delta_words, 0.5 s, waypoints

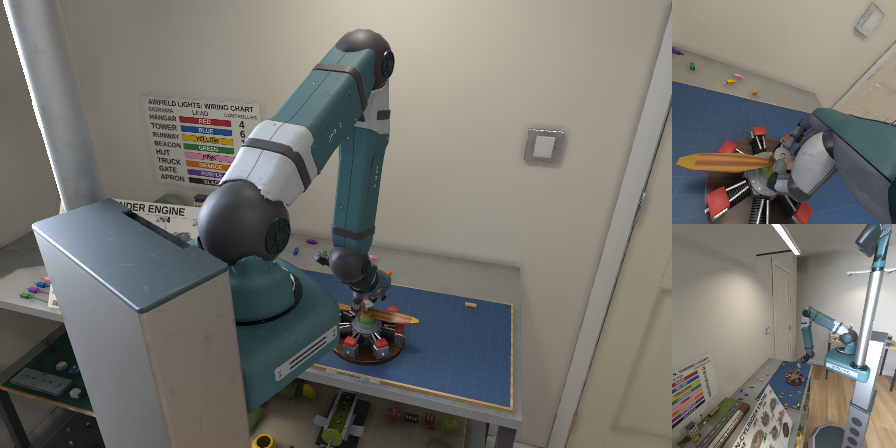R 66 689 908, -15 97 19, 76 0 65, 10, tips 17 30 106, 18 65 107, 6 44 68. Base. Camera 794, 0 47 89, 100 1 0

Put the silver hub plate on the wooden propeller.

R left 1 down 6 near 1 tipaway 0 close 3t500502499i500498499m500500500 B500500500
